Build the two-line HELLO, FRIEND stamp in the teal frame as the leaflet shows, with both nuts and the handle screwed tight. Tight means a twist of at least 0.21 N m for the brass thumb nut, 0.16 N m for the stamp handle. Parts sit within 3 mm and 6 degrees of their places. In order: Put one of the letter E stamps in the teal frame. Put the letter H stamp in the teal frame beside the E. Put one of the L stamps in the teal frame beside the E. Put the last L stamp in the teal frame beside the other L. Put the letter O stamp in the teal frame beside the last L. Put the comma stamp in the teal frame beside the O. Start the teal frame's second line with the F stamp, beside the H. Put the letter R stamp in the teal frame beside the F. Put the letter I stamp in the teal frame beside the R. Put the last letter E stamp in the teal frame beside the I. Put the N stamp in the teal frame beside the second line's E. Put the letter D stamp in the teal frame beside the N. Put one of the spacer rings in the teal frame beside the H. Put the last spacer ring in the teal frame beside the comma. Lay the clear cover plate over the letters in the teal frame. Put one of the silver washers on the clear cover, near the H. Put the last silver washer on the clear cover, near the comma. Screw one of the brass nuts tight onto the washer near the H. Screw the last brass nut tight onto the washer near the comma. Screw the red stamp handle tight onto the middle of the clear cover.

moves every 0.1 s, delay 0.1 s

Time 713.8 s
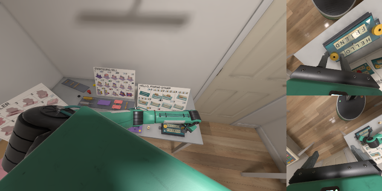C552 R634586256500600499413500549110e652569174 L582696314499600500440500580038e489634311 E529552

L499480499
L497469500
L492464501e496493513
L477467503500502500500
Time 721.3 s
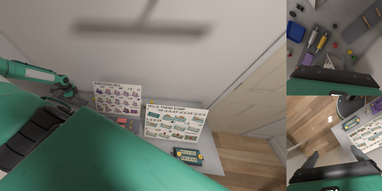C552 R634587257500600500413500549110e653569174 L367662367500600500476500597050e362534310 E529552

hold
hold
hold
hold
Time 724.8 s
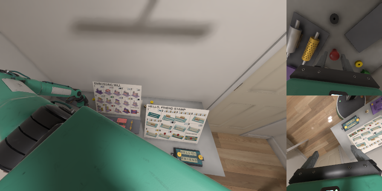C552 R634586256500600499413500549110e653569173 L369698367500600500476500597046e364567315 E529552

L500505499
L499504499
L500503499
hold
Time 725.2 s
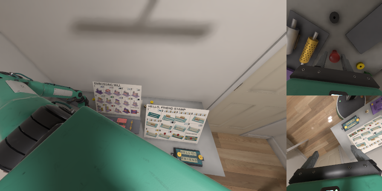C552 R634586256500600499413500549110e653569173 L369701367500600500476500597046e365570315 E529552

hold
L500499499
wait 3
L499498500500500500460
L499498500500500500460
L500499500501500500460
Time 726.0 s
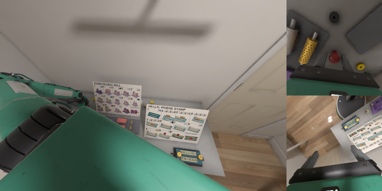C552 R634586256500600499413500549110e653569173 L369702368500600500476500597036e365570315 E529552

L500499499501500500490
L500499499500500500490
L500499499500500500490
hold
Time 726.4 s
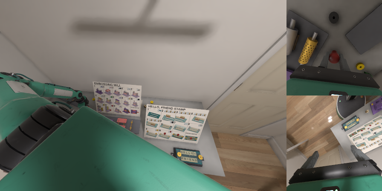C552 R634586256500600499413500549110e653569173 L369702368500600500476500597032e365570315 E529552

hold
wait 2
L500490499
L501480499
L500470499
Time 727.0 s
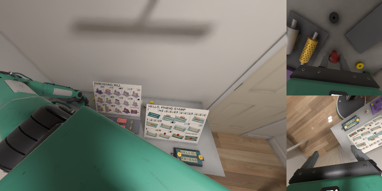C552 R634586256500600499413500549110e653569173 L369699368500600501476499597032e365569315 E529552

L499463498500499500500
L497456495500496500500
L496453490499493500500
L495452487499491500500
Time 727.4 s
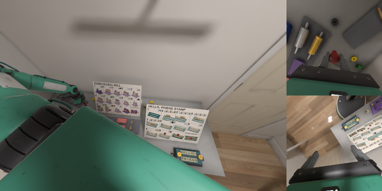C552 R634586256500600499413501549110e653569173 L368681366499600500470499596032e363550313 E529552

L495453486500490499500
L495459488500491499500
L495467491500492500500
L497475494499494500500
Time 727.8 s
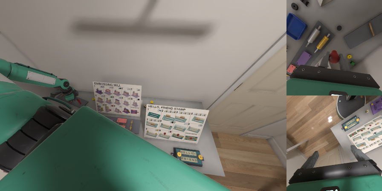C552 R634586256500600499413500549110e653569174 L366665362499600500459499591032e363535310 E529552

L498482495499496500500
L499490497
L500496498
hold
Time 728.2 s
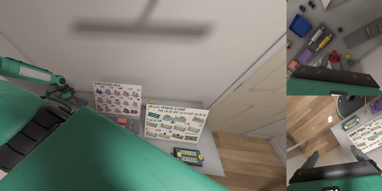C552 R634586256500600499413500549110e653570173 L366659361499600499455500589032e364528307 E529552

hold
hold
B495495500
B487485501
B478474502
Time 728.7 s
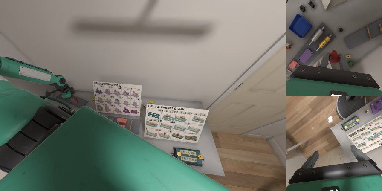C552 R634586256500600499413501549110e654569173 L366660360499600499455501589032e364528306 E529552

B470465503
L502495494501500500500 B463458503
B460454503
B459453503
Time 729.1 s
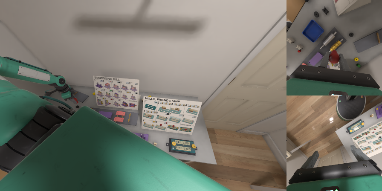C552 R635586256500600499413500549110e652568175 L366659360499600500455500589032e363527310 E529552

B460454503
B463458503
B469465502
B477473502
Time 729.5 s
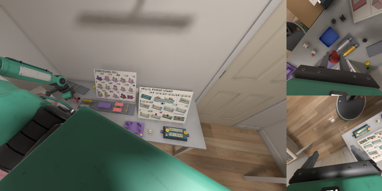C552 R634587257500600499413500549110e652570177 L365659361499600500455500589032e363528310 E529552

B486483501
hold
hold
L498502503
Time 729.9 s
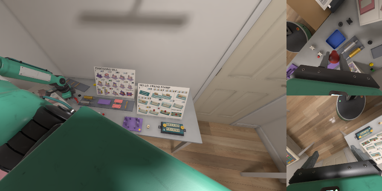C551 R634587257500600500413500549110e653570175 L365658361499600500455500589032e363528309 E529552

hold
hold
hold
hold
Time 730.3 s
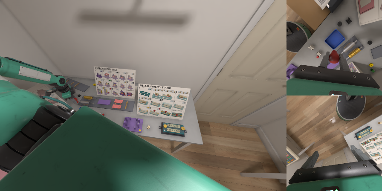C552 R634586256500600499413501549110e654569173 L366659360500600500455500589032e364528307 E529552

hold
hold
hold
L509499496500499500500
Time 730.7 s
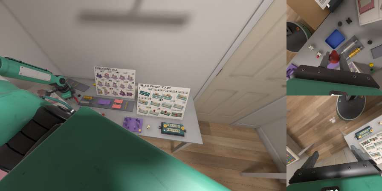C552 R634586256500600499413500549110e653570173 L366659361500600500455500589032e364528307 E529552

L519498493500497500500
L529497490500496500500
L536497488500495500500
L544497487500494500500
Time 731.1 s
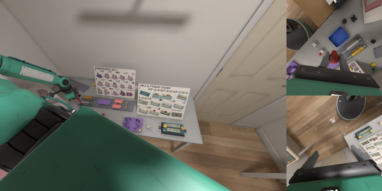C552 R634586256500600499413500549110e653569174 L374658358499600499451500587032e365526308 E529552

L548497487500493500500
L549498487500493500500
L549499486500493499500
L548499485500493499500
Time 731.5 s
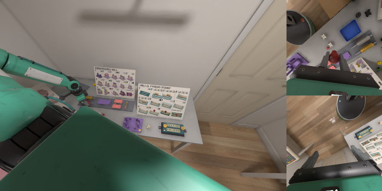C552 R634586256500600499413500549110e653570173 L394658353499600500443500582032e368524311 E529552

L546499484500493500500
L546498485500493500500
L547498485500492500500
L548498485500492499500
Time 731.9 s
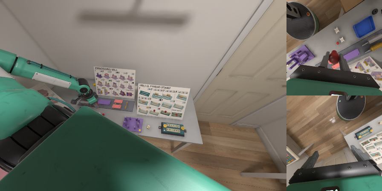C552 R634586256500600499413500549110e653569173 L414657347499600500435500576032e367529313 E529552

L549500484500493499500
L549499486500493500500
L549498488500492500500
L549498488500492500500
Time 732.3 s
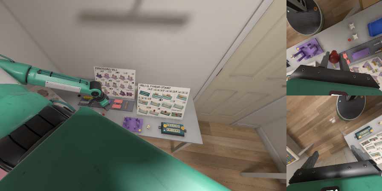C552 R634586256500600499413500549110e653569173 L435657341499600499427500568032e364545315 E529552

L550498487500492500500
L552499488500491500500
L554499489500490500500
L553500490500490500500
